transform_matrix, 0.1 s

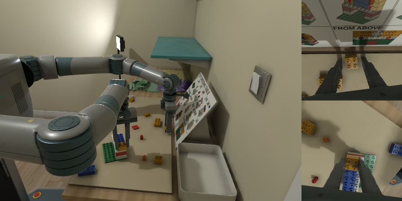R 543 -1 859, 0 0 -100, -95 -30 0, 35. L 760 206 812, 0 0 -100, 4 -100 0, 51. Base. Camera 658 -642 1384, 1 90 -44, 100 0 2
right matrix: 0.303 -0.953 -0.001 0.543 -0.953 -0.303 -0.001 -0.001 0.001 0.001 -1.000 0.859; gripper: 0.035
left matrix: 0.999 0.044 -0.003 0.760 0.044 -0.999 -0.003 0.206 -0.003 0.003 -1.000 0.812; gripper: 0.051
base: 0.000 0.000 0.000

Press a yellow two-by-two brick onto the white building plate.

right matrix: 0.301 -0.954 0.001 0.543 -0.954 -0.301 -0.001 -0.001 0.002 -0.001 -1.000 0.858; gripper: 0.043
left matrix: 0.999 0.045 -0.001 0.760 0.045 -0.999 -0.003 0.206 -0.001 0.003 -1.000 0.807
